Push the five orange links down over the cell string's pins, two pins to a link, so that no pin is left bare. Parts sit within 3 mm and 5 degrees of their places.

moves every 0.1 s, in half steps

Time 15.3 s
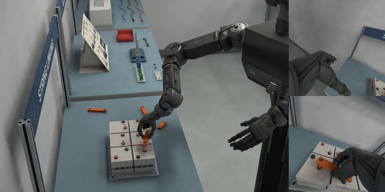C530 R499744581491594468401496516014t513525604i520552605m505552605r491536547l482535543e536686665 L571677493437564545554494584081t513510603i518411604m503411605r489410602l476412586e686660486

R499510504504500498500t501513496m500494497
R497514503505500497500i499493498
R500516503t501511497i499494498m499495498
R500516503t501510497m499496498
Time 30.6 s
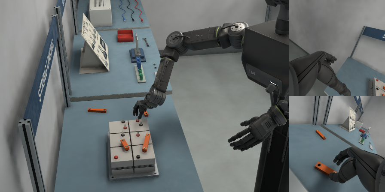C530 R488765652469595495468495595029t512518604i520560605m506560605r492533555l482533550e540680683 L571677494437564545554494584081t513510603i518411604m503411605r489410602l476412586e686660486

hold
hold
R500498500
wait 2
R501512498
R501526498
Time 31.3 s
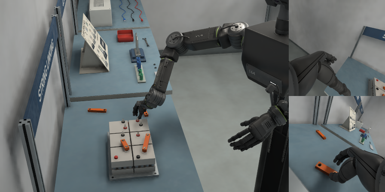C530 R487766652469595495468495595029t512518604i520560605m506560605r492533555l482533550e540680682 L571677494437564545554494584081t513510603i518411604m503411605r489410602l476412586e686661486

R500534500
R502532501t500502500i500497500m500497500
R502524501t500505500i500495500m500495500
R502516501i500495500m500495500
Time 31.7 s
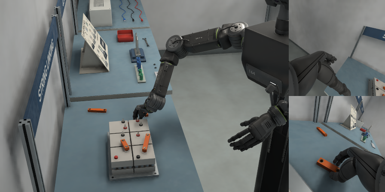C530 R487771652469595494468495595023t513521604i520557605m506557605r492533555l482533550e540683680 L571677494437564545554494584081t513510603i518411604m503411605r489410602l476412586e686661486

Rt500504500i500495500m500495500
R503504503t500504500
Rt500503499i499498499m500498499
Rt502519494i498490497m499491496r500500499l500500499
Rt504533484i497483493m499484492r500500497l500500498
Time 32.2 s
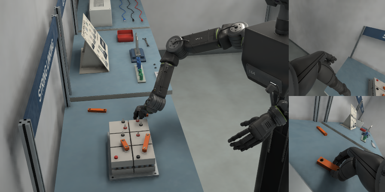C530 R487772652469595495468495595014t513526604i520553605m505552604r492533555l482533549e540684679 L571677494437564545554494584081t513510603i518411604m503411605r489410602l476412586e686660486

R502494501t505538478i497480491m499481490
R502486501t505536479i497480491l500500498
R502476501t505533482i498481492m499483491r500500498l500500498
R502462501t504530485m503485493r500500498
